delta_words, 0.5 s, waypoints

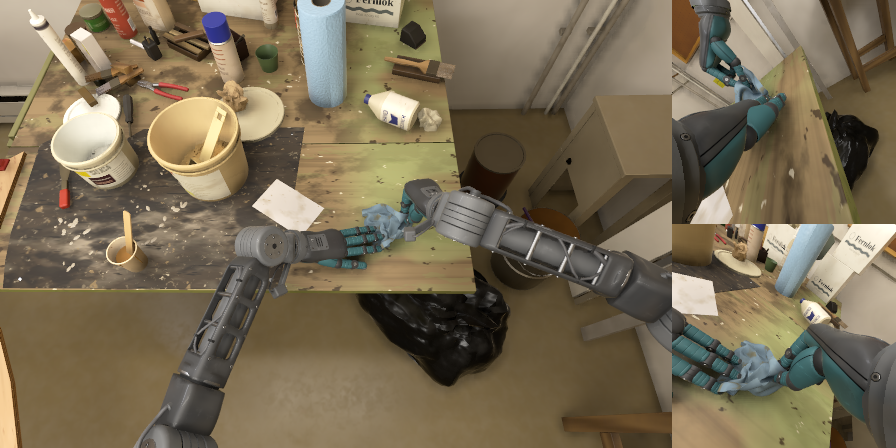R 127 741 396, -10 99 3, -19 -5 98, 0, tips 17 41 125, 26 48 125, 6 43 123, -10 43 56. L -32 822 329, 10 98 14, -95 14 -27, 35, tips 56 -104 74, 28 -148 91, 3 -160 94, -19 -149 92. Base. Camera 1587, -3 89 46, 100 4 0

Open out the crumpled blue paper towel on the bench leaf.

R near 1 tipaway 0t501529486i493486494m499491494r500500500 L left 5 down 11 near 5 tipnear 2 tipleft 3 close 16t500500500i496506509m503516518r503512513 B500500500
